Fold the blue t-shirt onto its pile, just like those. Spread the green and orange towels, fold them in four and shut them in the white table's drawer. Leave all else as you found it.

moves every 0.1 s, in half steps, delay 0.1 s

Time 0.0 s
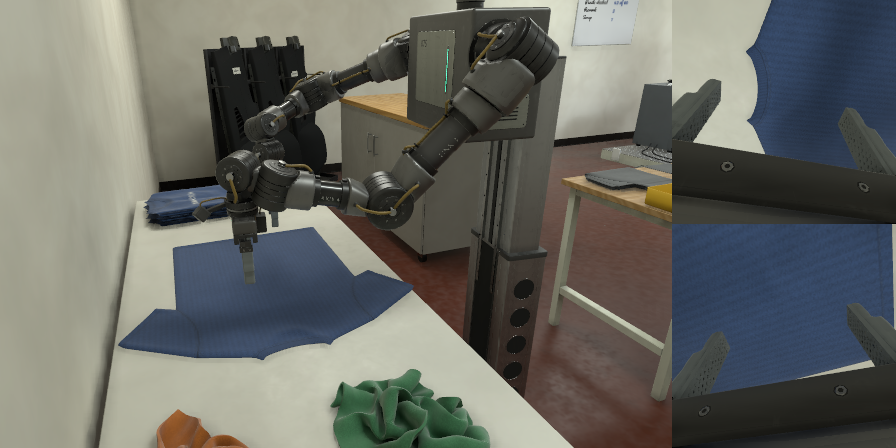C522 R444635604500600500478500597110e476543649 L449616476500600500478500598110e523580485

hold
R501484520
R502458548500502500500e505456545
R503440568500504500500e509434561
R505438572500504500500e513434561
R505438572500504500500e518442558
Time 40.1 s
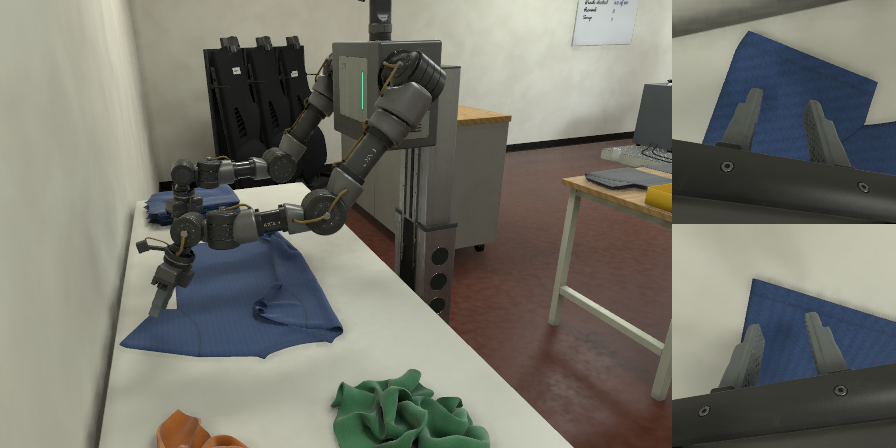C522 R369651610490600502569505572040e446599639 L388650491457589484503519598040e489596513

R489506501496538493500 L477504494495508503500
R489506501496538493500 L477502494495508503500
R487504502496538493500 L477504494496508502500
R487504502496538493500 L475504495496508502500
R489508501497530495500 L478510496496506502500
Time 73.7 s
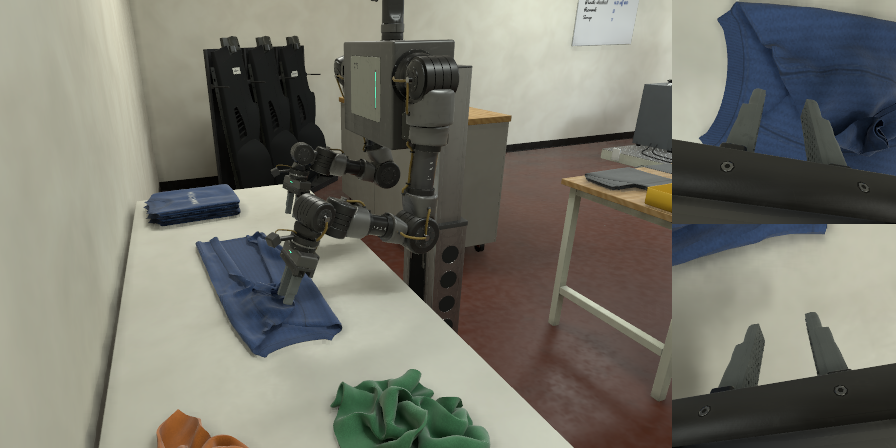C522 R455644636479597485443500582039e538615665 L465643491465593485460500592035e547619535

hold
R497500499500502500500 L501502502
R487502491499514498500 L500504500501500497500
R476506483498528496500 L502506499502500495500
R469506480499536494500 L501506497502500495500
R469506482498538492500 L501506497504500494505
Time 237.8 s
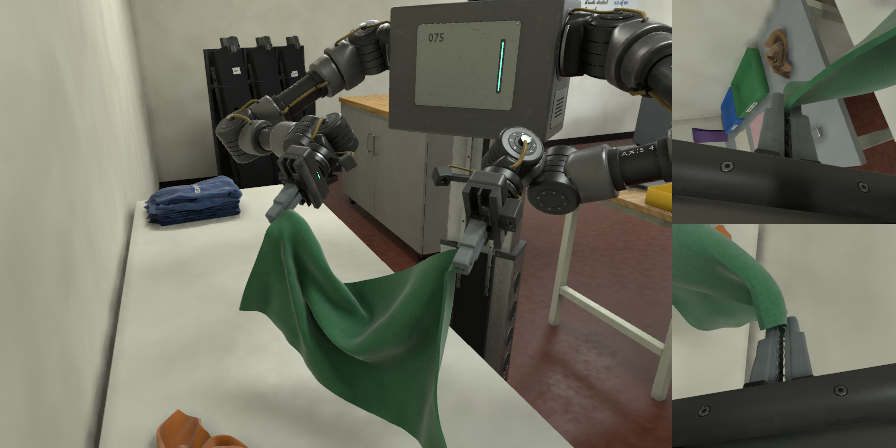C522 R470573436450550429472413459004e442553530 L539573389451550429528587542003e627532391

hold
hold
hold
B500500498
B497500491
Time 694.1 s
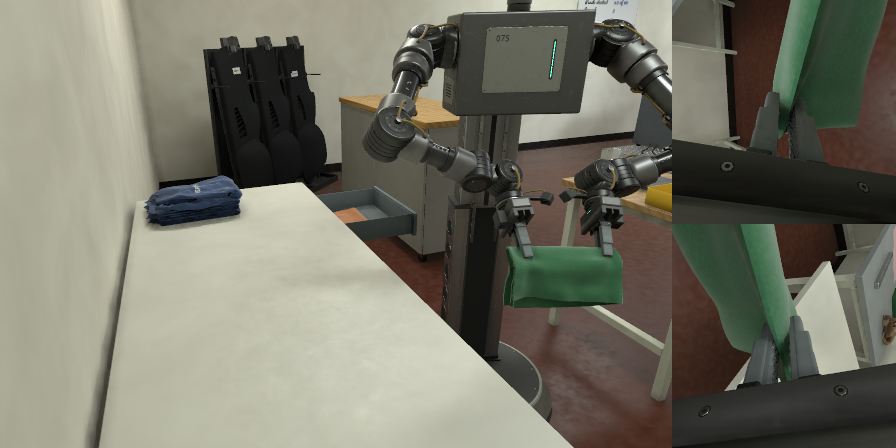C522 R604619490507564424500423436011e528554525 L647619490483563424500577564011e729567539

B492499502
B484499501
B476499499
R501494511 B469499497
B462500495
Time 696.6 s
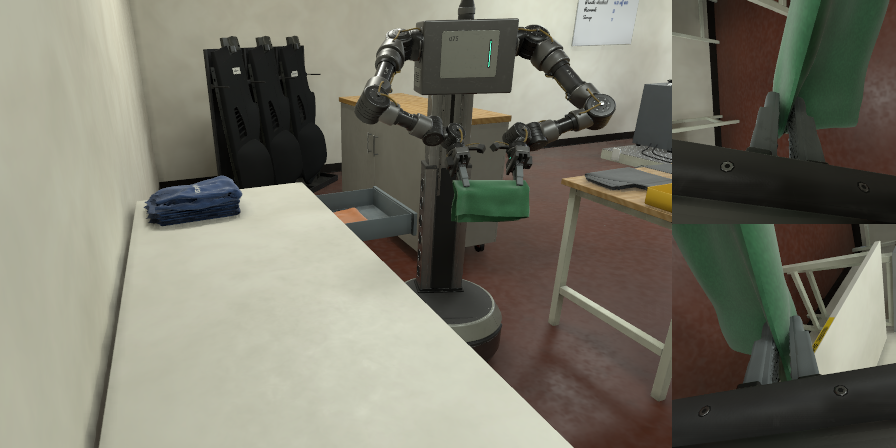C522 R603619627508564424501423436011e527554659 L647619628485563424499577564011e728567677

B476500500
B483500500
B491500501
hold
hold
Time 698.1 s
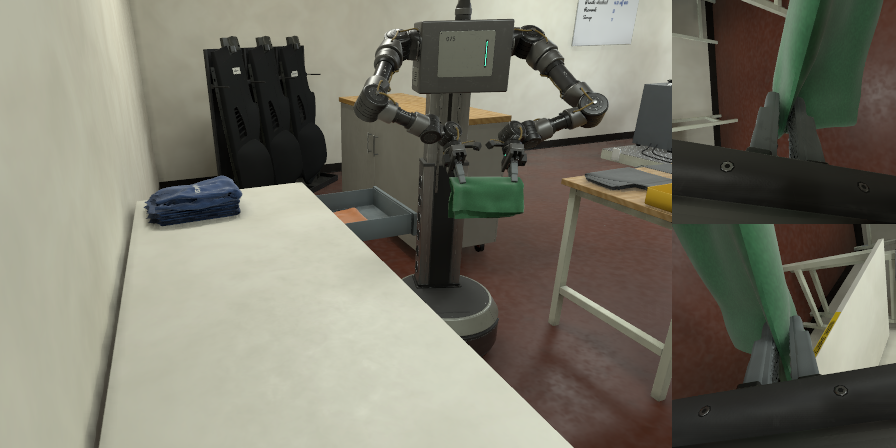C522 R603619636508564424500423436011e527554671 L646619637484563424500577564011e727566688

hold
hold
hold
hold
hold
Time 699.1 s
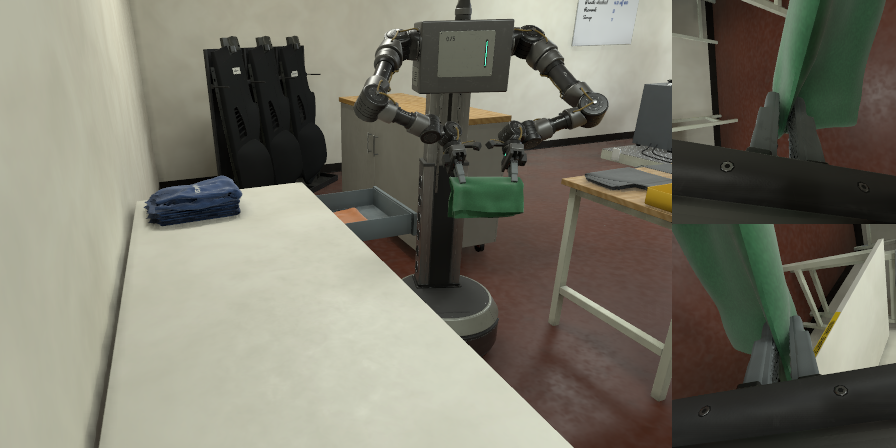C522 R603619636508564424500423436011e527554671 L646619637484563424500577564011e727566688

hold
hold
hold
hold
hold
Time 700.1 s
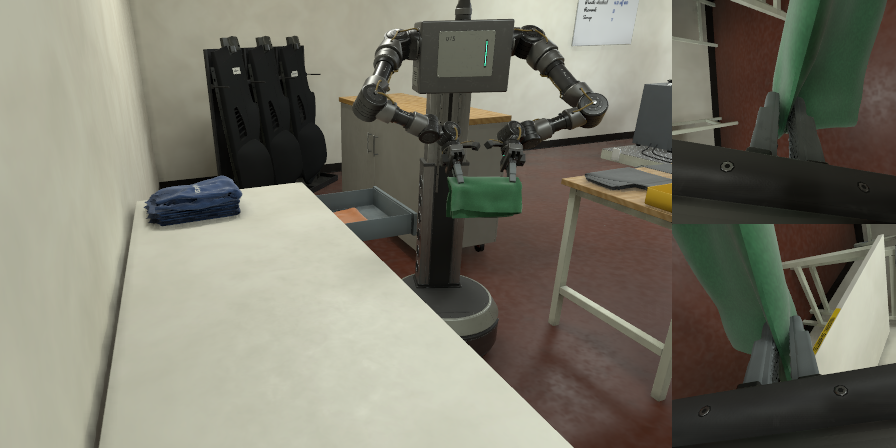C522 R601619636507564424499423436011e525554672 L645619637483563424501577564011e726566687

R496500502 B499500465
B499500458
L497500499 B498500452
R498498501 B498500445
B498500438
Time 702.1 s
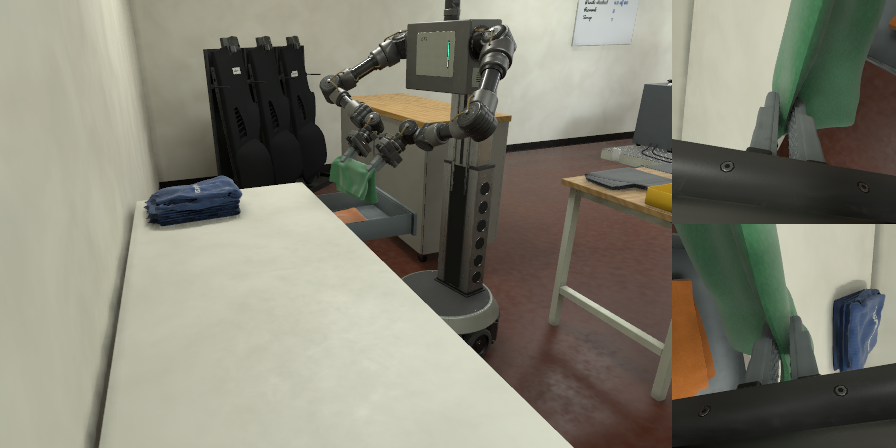C522 R500619722438564454445423467011e491553802 L523619685427563475555577533011e612567640

B498500443
B498500449
L504500498 B498500455
R502500499 B499500462
B499500470
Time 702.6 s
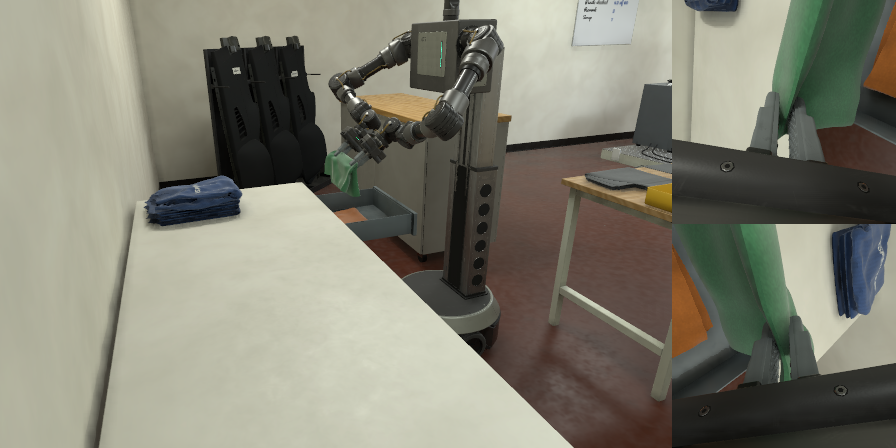C522 R494619748431564467440423478011e501553829 L509619707423563490560577522011e586567646

L500500496 B499500478
R499498498 B499500486
R501498497 B500500493
hold
hold
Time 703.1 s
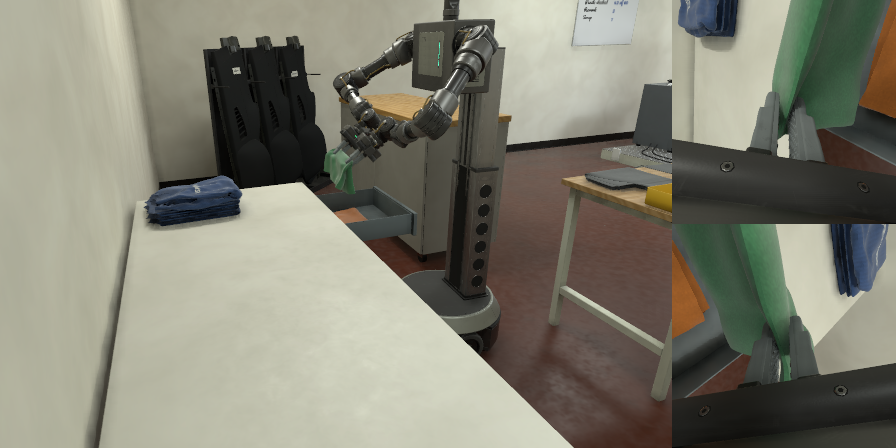C522 R493619755429564472438423482011e507554838 L506619714423563495562577518011e577567649

R500500500500500500500 L500500500500500500500
hold
hold
hold
hold
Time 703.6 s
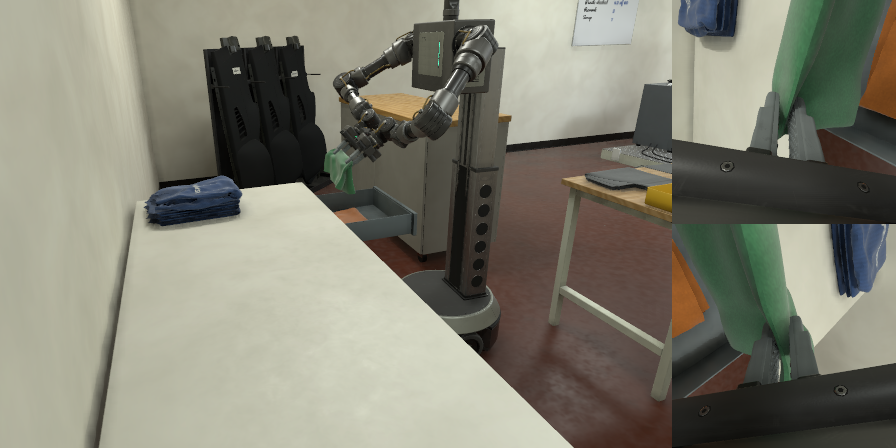C522 R493619755429564472439423481011e507554838 L506619714423563495561577519011e577567649

hold
hold
hold
hold
hold
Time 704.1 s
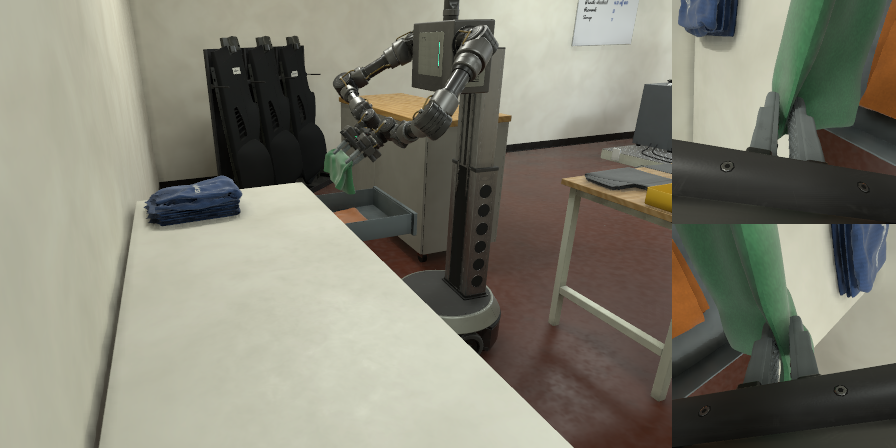C522 R493619755429564472439423481011e507554838 L506619714423563495561577519011e577567649

L500500500
hold
hold
hold
hold
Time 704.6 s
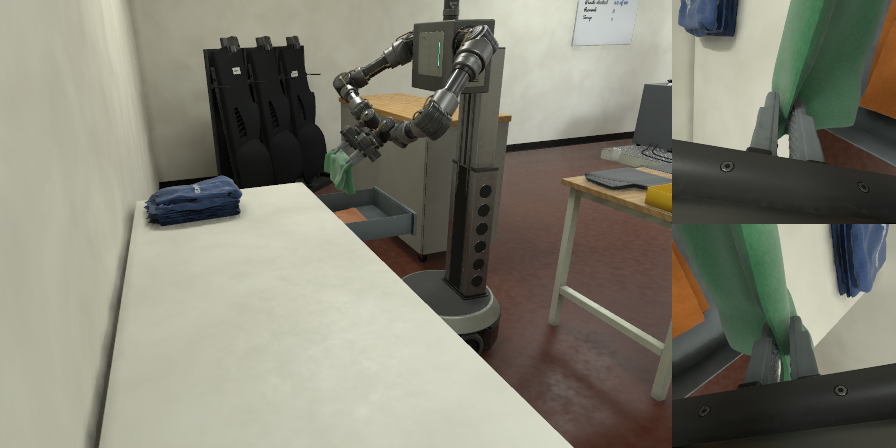C522 R493619755429564472439423481011e507554838 L505619714423563495561577519011e577567649

hold
hold
hold
hold
hold
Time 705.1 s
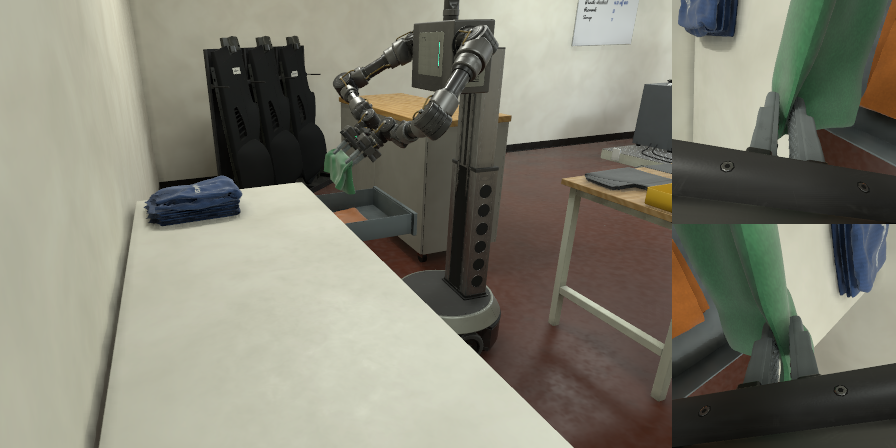C522 R493619755429564472439423481011e507554838 L506619714423563495561577519011e577567649

R501500502
R501506502e501508502 L500506500e500506500
R500518500e501522502 L500520500e500520500
R499536503e500534500 L500536500e500536500
R498546501e497536495 L500546500e500544500
R500554500e498540492 L500554500e501546502
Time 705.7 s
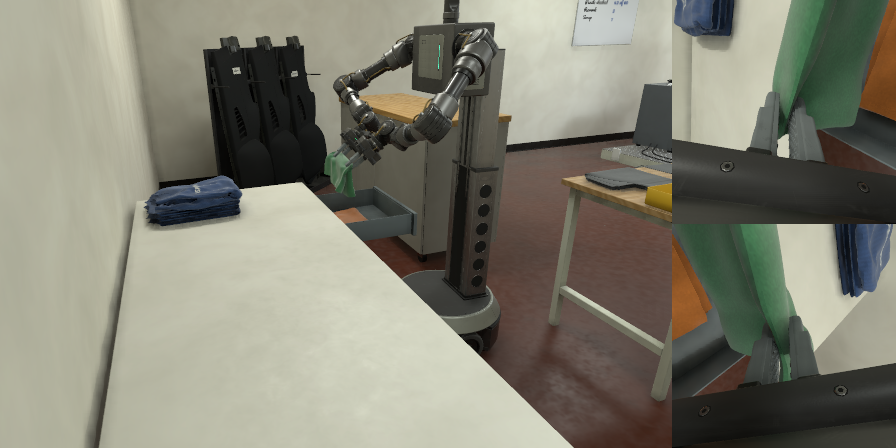C522 R493623755429564472439423481011e507557838 L506623714423563495561577519011e577571649

R500548500e499540494 L502548499e501544502
R501540502e500542500 L502540499e500540500
R501536502e501542502 L502536499e499540498
R500540500e500542500 L500540500e499542498
R500544500e500544500 L500544500e500544500
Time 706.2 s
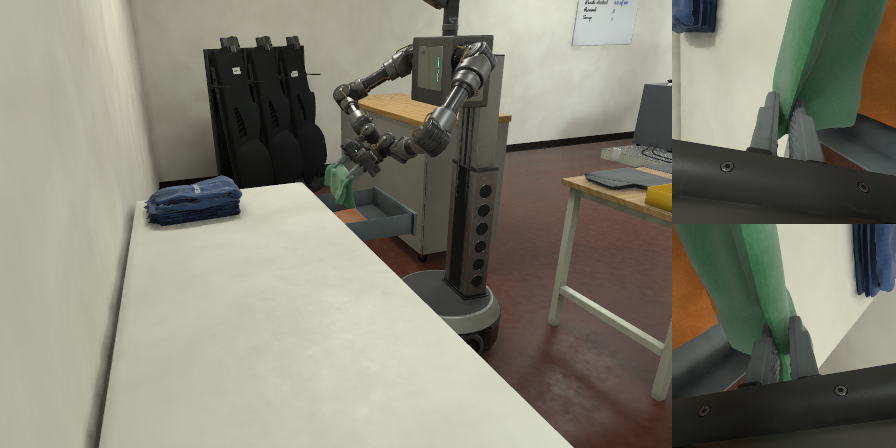C522 R493635755429564472439423481011e506568837 L505635714423563495561577519011e577582649

R500542500e500544500 L500544500e500542500
R501540502e502544504 L502540499e499540498
R501530502e502546508 L502530499e498538496
Re502530508
R500502500 L500502500
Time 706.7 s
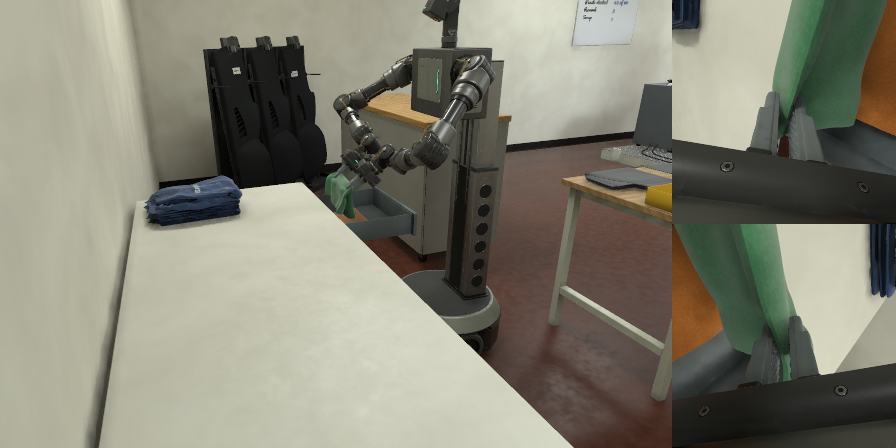C522 R493646755429564472439423481011e506580837 L506646714423563495561577519011e577593649

hold
hold
hold
hold
hold
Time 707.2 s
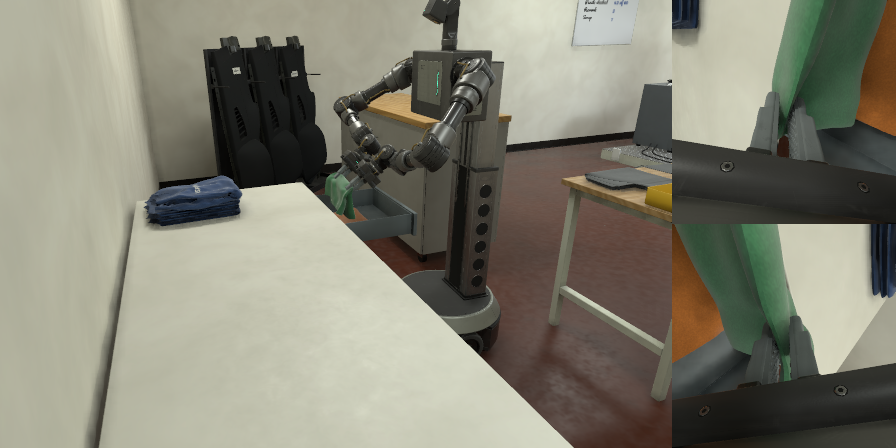C522 R493646755429564472439423481011e507581838 L506646714423563495561577519011e577594649

hold
hold
hold
hold
hold
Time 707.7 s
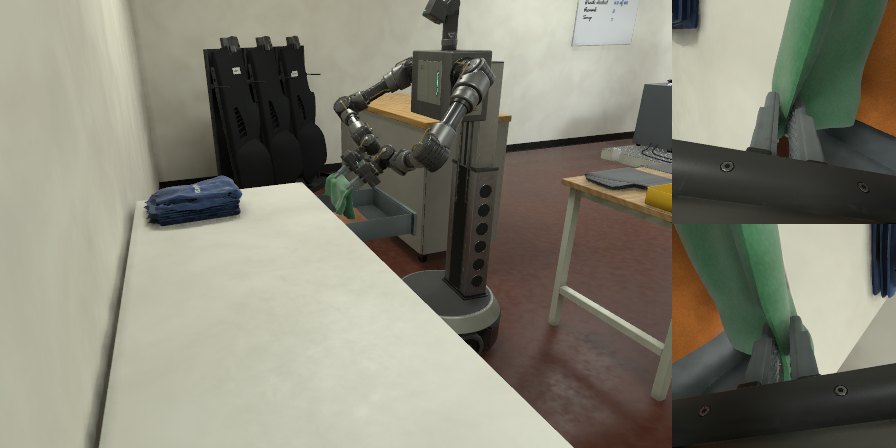C522 R493646755429564472439423481011e507581838 L506646714423563495561577519011e577594649

hold
hold
hold
hold
hold
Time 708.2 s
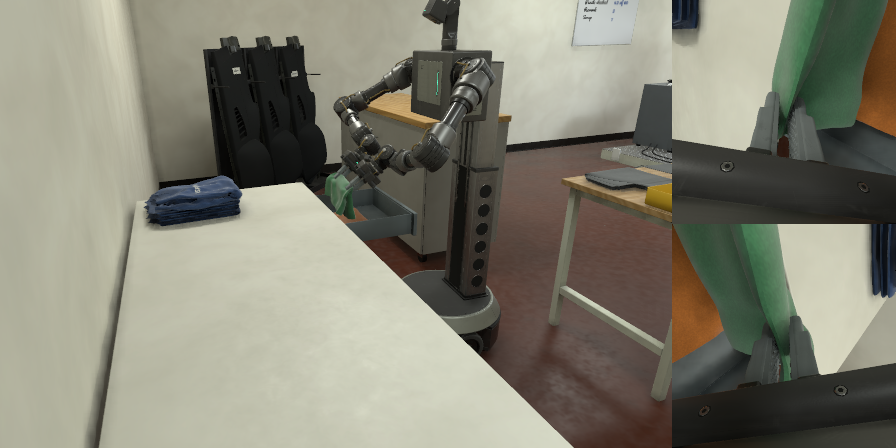C522 R493647755429564472439423481011e507581838 L505646714423563495561577519011e577594649

hold
hold
hold
hold
hold
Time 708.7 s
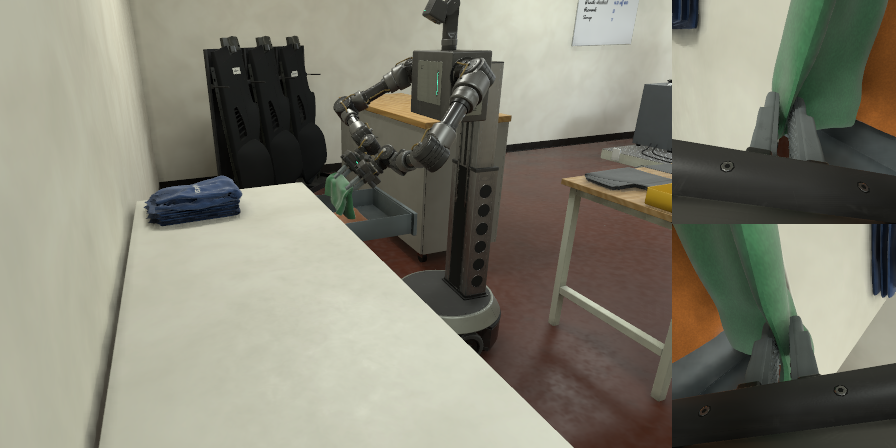C522 R493647755429564472439423481011e507581838 L505646714423563495561577519011e577594649

hold
R500502500 L500504500498500501500
R497514499498500501500 L502516499496496502500
R493528499497498504500 L501528497495494503500
R490534498497496504500 L499536498495492503500
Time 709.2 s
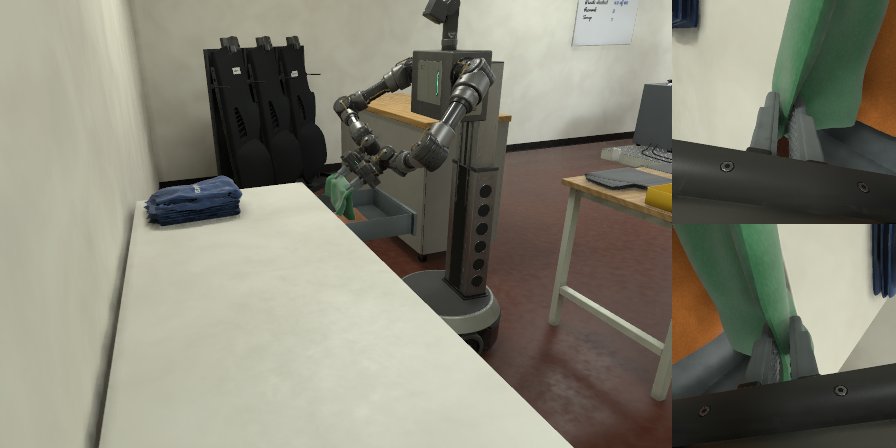C522 R493648755429564471439423481011e506580837 L506648714422562494561577519011e575594650

R492536497497496504500 L498538496495492503500
R493538499497496504500 L501538497495492503500
R490532498498496505500 L498534496493492504500
R479522495 L483524493
R469514491497500504500 L469514489496498502500
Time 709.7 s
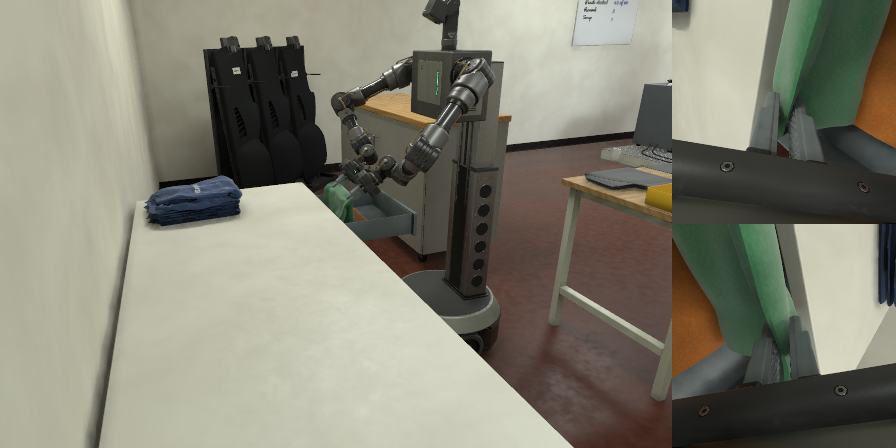C522 R491657754428560467443420480011e503574825 L505657713421560486557580519011e571597658

R464510491 L463508485499500503500
R465508489497502504500 L463508485499500503500
R463508490500502504500 L463508485497500504500
R463508490 L466508486497500504500
R478514496499500503500 L479514490
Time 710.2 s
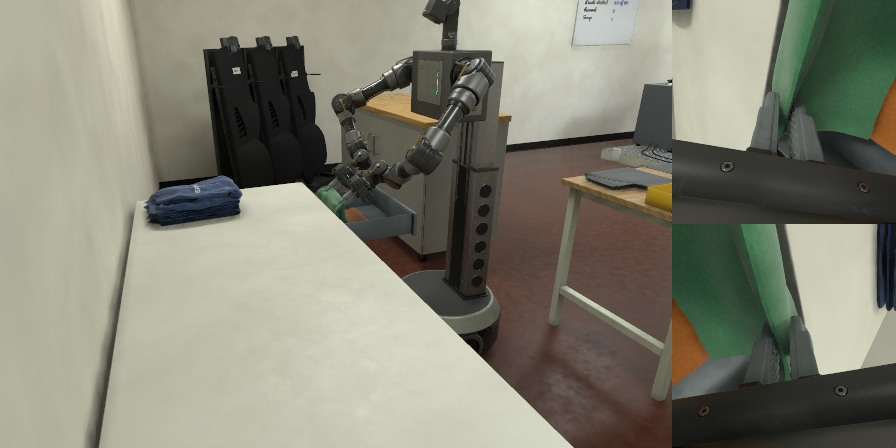C522 R482660751426558466445419481011e504576824 L496661710420558484555581519010e574600659

R494520501 L494520496
R502524504 L502524499e500506509
R502522504 L504524498e500504509
R502516504 L502516499
hold
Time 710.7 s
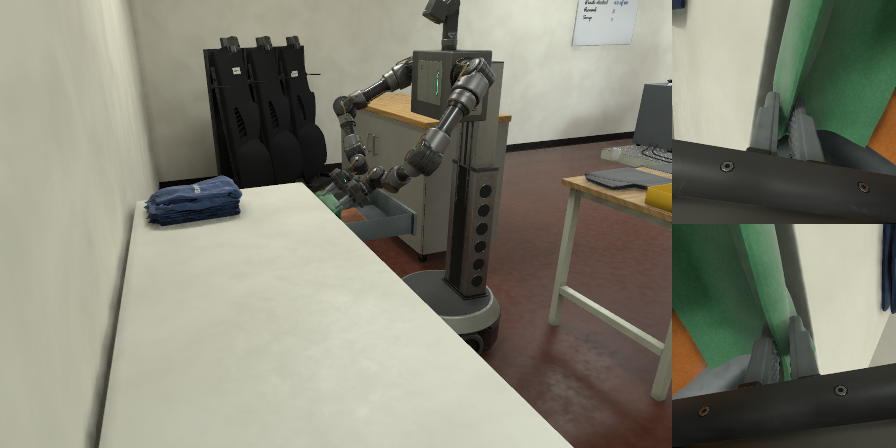C522 R479666750426558466445418481011e505579822 L494666709419557484554582518010e574602661

hold
hold
hold
hold
hold
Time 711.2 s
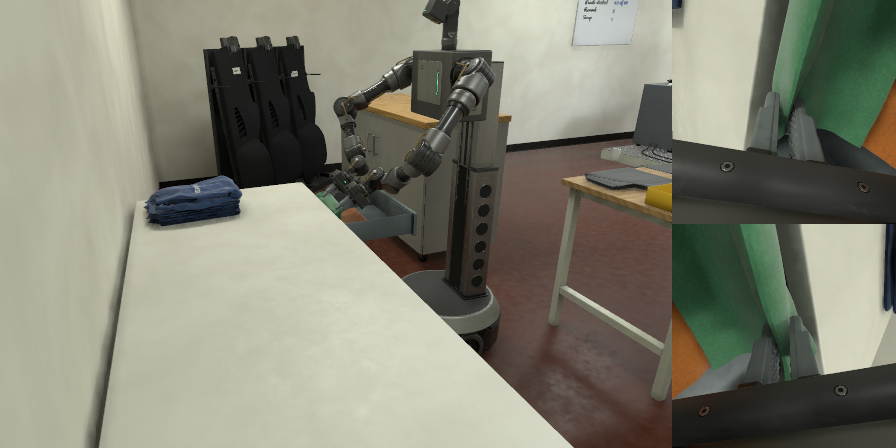C522 R479666751426558466445418481011e505579821 L494667709419557484555582518010e574602661

hold
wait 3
R498488501499502503500 L498488496499500503500
R496478500497502504500 L498478496
R496472500498500505500 L495472496497498504500
R496472500498500505500 L494474496497498504500
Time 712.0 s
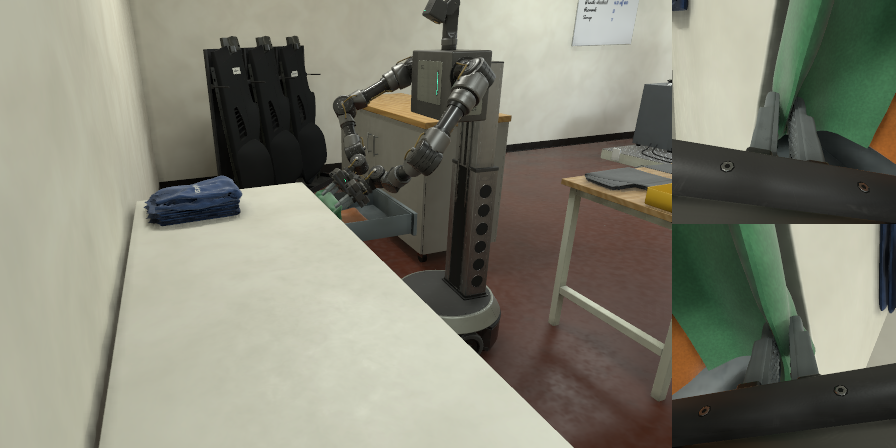C522 R479664750425557466446418482011e505578821 L494664709419556484554582518010e574601661

R494472501 L494474496497500504500
R493472499498502505500 L495472494498500505500
R491472500 L495472496
R493474499 L495476496497498504500
R496482500499500503500 L495482496
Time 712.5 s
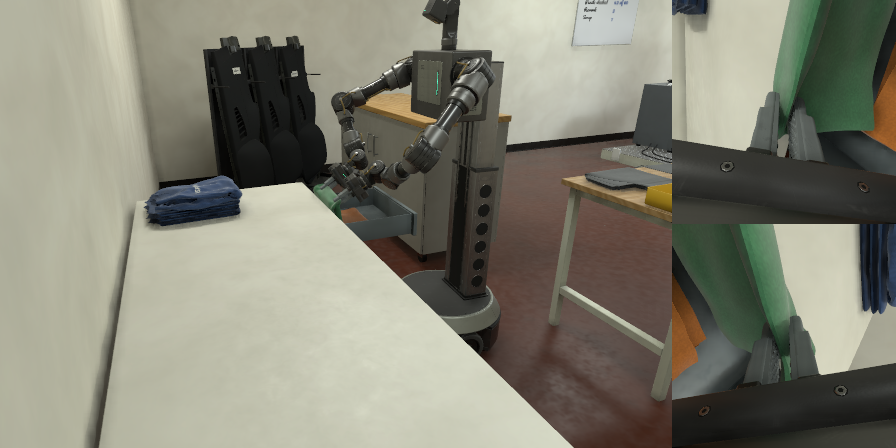C522 R477657750423554465449416482011e503574822 L492657709417554484551584518010e572598659

hold
hold
L501500497
hold
hold
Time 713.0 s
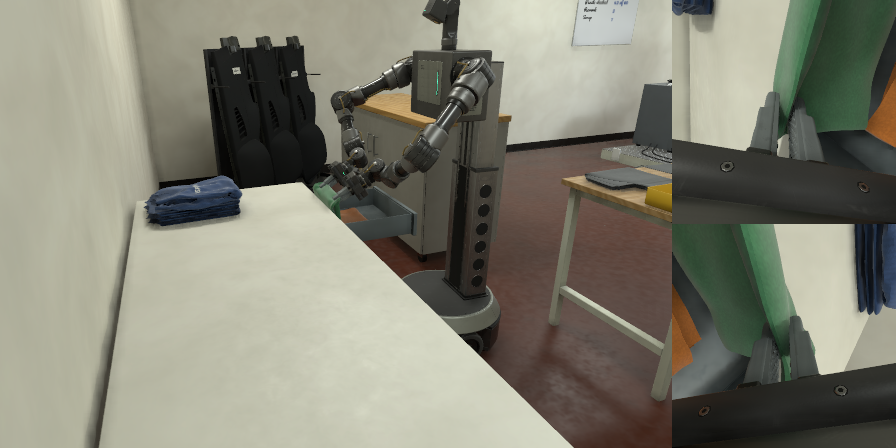C522 R477655750423554465449416482011e502572822 L492656708417553483551584517010e571597659

hold
hold
hold
hold
hold
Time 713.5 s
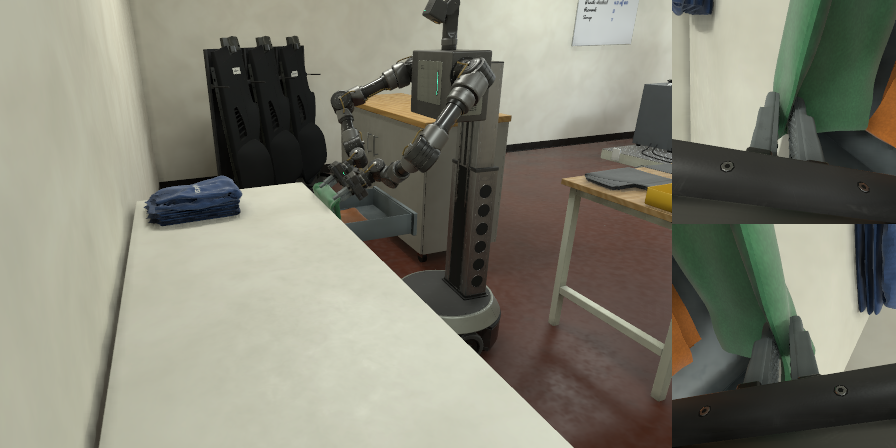C522 R477655750423554465449416482011e502572822 L492656708417553483551584517010e571597659

hold
hold
hold
hold
hold
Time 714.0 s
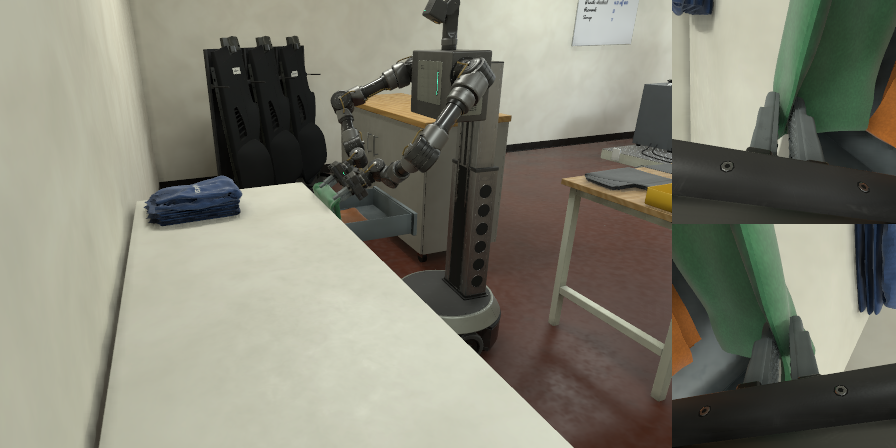C522 R477655750423554465449416482011e502572822 L492656708417553483551584517010e571597659

hold
hold
hold
hold
R506508504 L506510499
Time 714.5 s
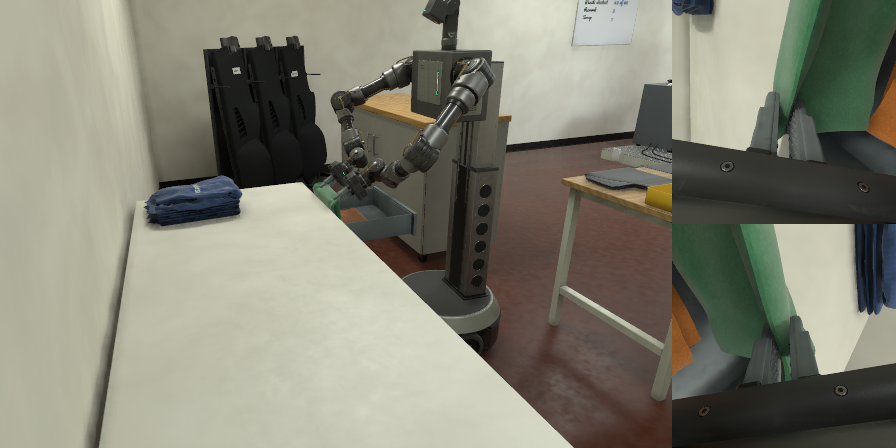C522 R477655750423554465449416482011e502572822 L492656708417553483551584517010e571597659

R512518505500502500500 L513518503500500500500
R514522506 L515522503
R514520506502500499500 L515520503499500498500
R520514508 L521514505501498497500
R525508510501502497500 L526508507501498497500
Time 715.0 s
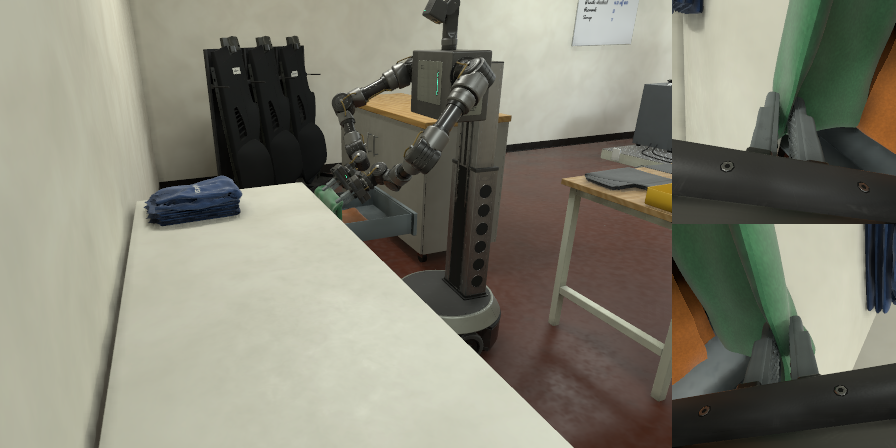C522 R480660751424555465448416482011e503575821 L495660709417554484552584517010e572599660

R529504512501502497500 L529506508500500496500e497498499
R529502512501500497500 L529504508
R529502512501500497500 L529502508501500497500
R528502511 L529504508501498497500
R529502512501502497500 L529504508500498496500
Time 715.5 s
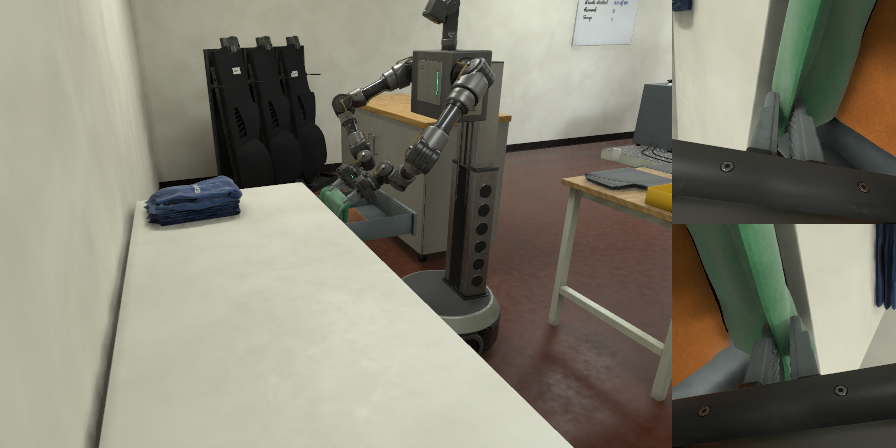C522 R487661753426557466446418481011e504575821 L502661712419557485554582519010e572599660

R528502511501502497500 L529504508
R529508512503500496500 L529508508500500496500
R531514513502500495500 L529516508502500495500
R531516511502500495500 L530518507501498493500
R531518511504502494500 L533518508501498493500
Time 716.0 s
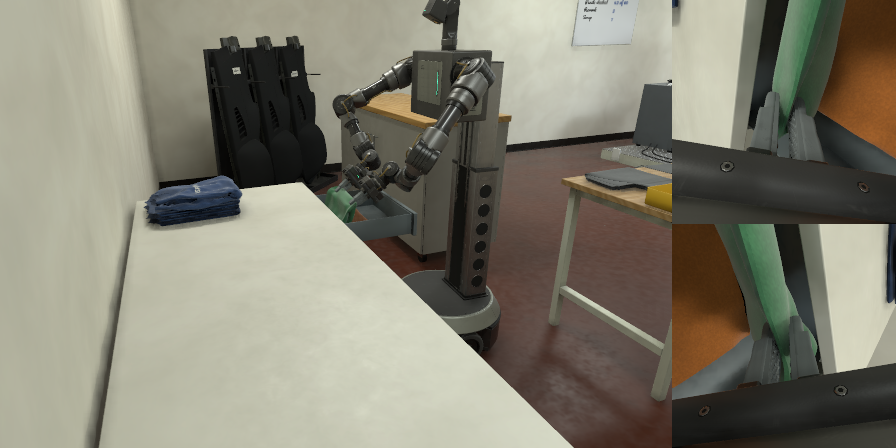C522 R495663756428560466443420480011e504576820 L510664714421560485557580519010e572601662

R531518513504502494500 L531516509501498493500
R530518514503500492500 L529514508502500495500
R518510509 L520510503500500496500
R507504505
hold
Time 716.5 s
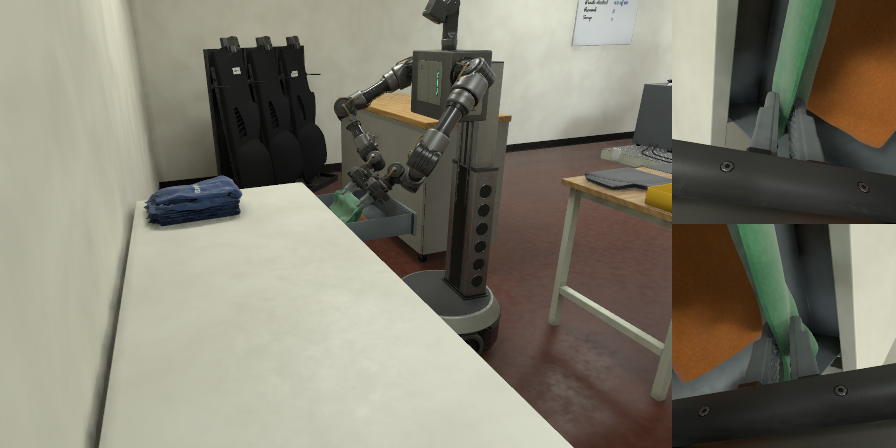C522 R501666758430564467440423479011e506579821 L516667717424563486560577520010e574603663

hold
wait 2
R510510506501502497500 L510512502500498496500
R521522510504502494500 L521522505503498492500
R526526511503500492500 L528526506503498492500e518512495
R526526511503500492500 L529526508503500492500e518510495
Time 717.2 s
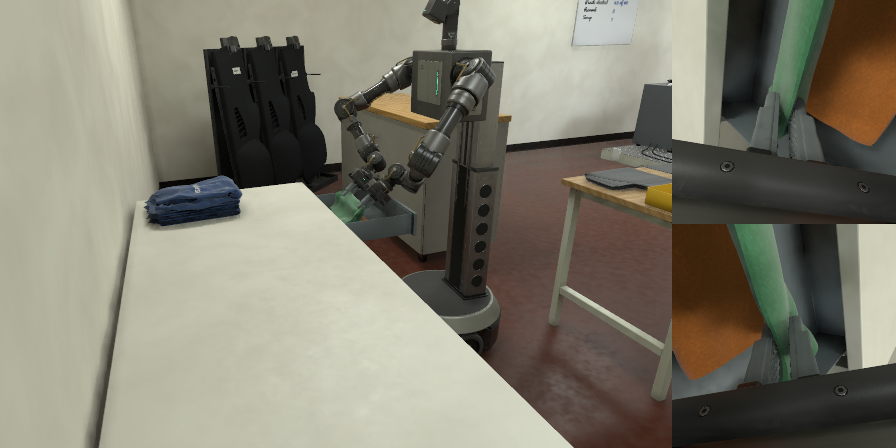C522 R503669758431565468438424479011e506581822 L518669717425565486562575521010e575604664

R526526511504500491500 L529528508503500492500e521512496
R526528511504502491500 L526528507502500490500e522514495
R523526511503502492500 L522524507503498492500
R520528508503500492500 L520526503503498492500
R517528507503500492500 L517526503501500493500
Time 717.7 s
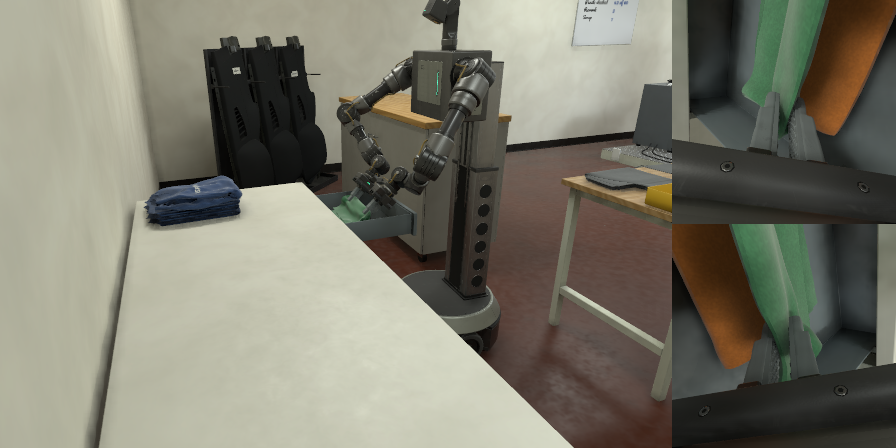C522 R509675761436570470433429477011e510587825 L524676720430570488567571523010e580607664

R517530507504500494500 L518526504501500493500
R516528510504500494500 L516526505503500492500
R516526510504500494500 L515526503503500492500
R510516506502500495500 L510516502
L506508499
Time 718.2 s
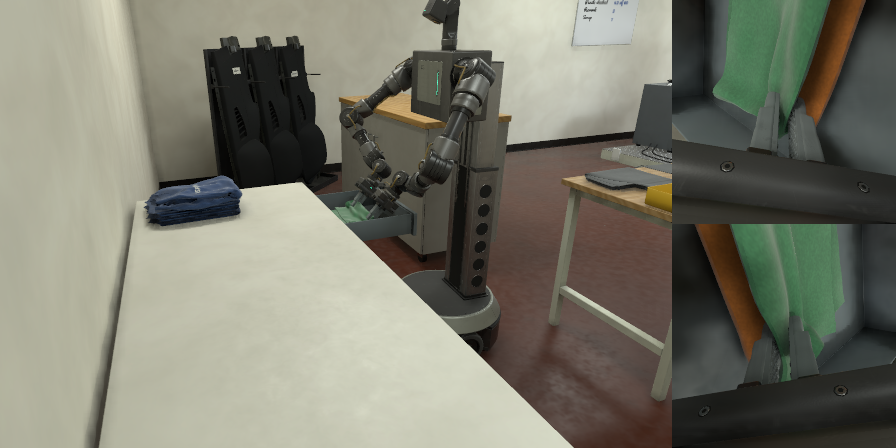C522 R513682762440574471430433476011e513592827 L528682721434574489571567524010e586611664

hold
hold
R502500504502500499514 L502500499501498497514
R503500505502500499512 L504500500501498497512
R505498504
